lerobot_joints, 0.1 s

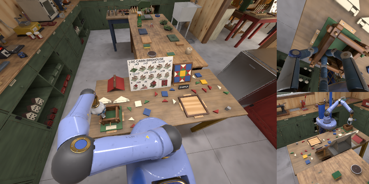R joints -103 56 -67 108 62 62 98, 311 375 104, -1 3 -100, 2 -100 -3, 20, tips 0 -24 146, 10 11 143, -11 11 143. Torso joints 595. Base. Head -8 55. Camera 11 141 769, 57 -8 -82, -14 -99 0
{"j1.pos": -102.7, "j2.pos": 55.7, "j3.pos": -67.1, "j4.pos": 107.6, "j5.pos": 61.8, "j6.pos": 61.9, "j7.pos": 97.9, "grip.pos": 14, "thumb_x.pos": 0.0, "thumb_y.pos": -23.8, "thumb_z.pos": 145.7, "index_x.pos": 9.9, "index_y.pos": 10.8, "index_z.pos": 143.3, "middle_x.pos": -10.8, "middle_y.pos": 11.0, "middle_z.pos": 143.5, "t1.pos": 595.3, "forward.pos": 0.0, "left.pos": 0.0, "turn_left.pos": 0.0, "pan.pos": -8.0, "tilt.pos": 55.0}

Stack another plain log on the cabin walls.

{"j1.pos": -102.7, "j2.pos": 55.7, "j3.pos": -67.2, "j4.pos": 107.6, "j5.pos": 61.8, "j6.pos": 61.9, "j7.pos": 98.0, "grip.pos": 29, "thumb_x.pos": 0.0, "thumb_y.pos": -28.8, "thumb_z.pos": 146.7, "index_x.pos": 23.9, "index_y.pos": 14.8, "index_z.pos": 146.3, "middle_x.pos": -23.8, "middle_y.pos": 14.0, "middle_z.pos": 146.5, "t1.pos": 595.2, "forward.pos": 0.0, "left.pos": 0.0, "turn_left.pos": 0.0, "pan.pos": -8.1, "tilt.pos": 55.0}
